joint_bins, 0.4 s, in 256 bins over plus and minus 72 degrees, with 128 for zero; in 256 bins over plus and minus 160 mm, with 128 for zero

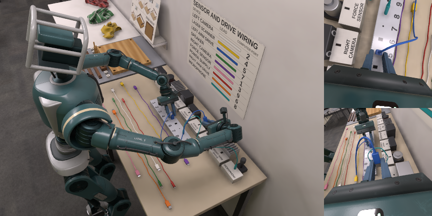R joints 72 35 -74 38 136 -87 -96, 593 -227 188, -3 86 -51, 100 3 -2, 16. L joints 71 22 -92 68 102 -53 -54, 532 9 58, -1 -53 -85, -100 1 0, 25. Torso joints 440. Base. Camera -12 -936 1167, 33 64 -70, 89 -46 0

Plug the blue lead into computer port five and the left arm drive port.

122 136 130 156 127 145 140 0 139 140 132 145 129 120 140 58 128 128 128 128
